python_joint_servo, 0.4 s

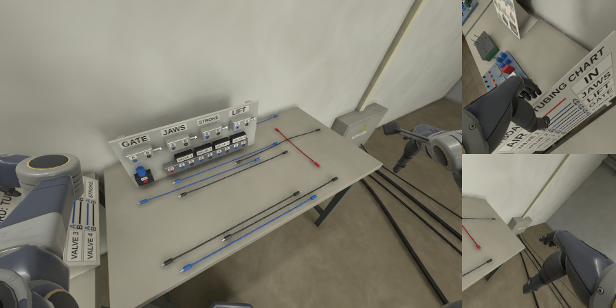R joints 80 68 -64 106 31 -79 44, 511 -477 1225, 28 -20 -94, 77 -53 34, 96, tips 15 -12 123, 21 106 124, 4 106 125, -13 107 122, -28 104 102. L joints 39 80 69 43 -74 -83 34, 379 712 1100, 18 -32 -93, 34 -87 37, 53, tips 15 -13 124, 21 -81 125, 4 -80 125, -13 -82 121, -28 -83 109. Torso joints 729. Base. Head 3 45. Camera 115 4 1593, 71 3 -71, 5 -100 0
right.servo_j([1.388, 1.189, -1.124, 1.855, 0.544, -1.386, 0.775])
right.gripper.move(0.096)
right.move_thumb(0.015, -0.012, 0.123)
right.move_index(0.021, 0.106, 0.124)
right.move_middle(0.004, 0.106, 0.125)
right.move_ring(-0.013, 0.107, 0.122)
right.move_little(-0.028, 0.104, 0.102)
left.servo_j([0.677, 1.400, 1.200, 0.751, -1.287, -1.441, 0.597])
left.gripper.move(0.053)
left.move_thumb(0.015, -0.013, 0.124)
left.move_index(0.021, -0.081, 0.125)
left.move_middle(0.004, -0.080, 0.125)
left.move_ring(-0.013, -0.082, 0.121)
left.move_little(-0.028, -0.083, 0.109)
torso.move(0.729)
base.move(0.000, 0.000, 0.000)
head.move(0.047, 0.785)

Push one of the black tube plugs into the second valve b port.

right.servo_j([1.386, 1.189, -1.125, 1.850, 0.544, -1.383, 0.774])
left.servo_j([0.614, 1.456, 1.165, 0.871, -1.266, -1.520, 0.458])
left.move_middle(0.004, -0.081, 0.125)
left.move_ring(-0.013, -0.081, 0.122)
left.move_little(-0.027, -0.083, 0.109)
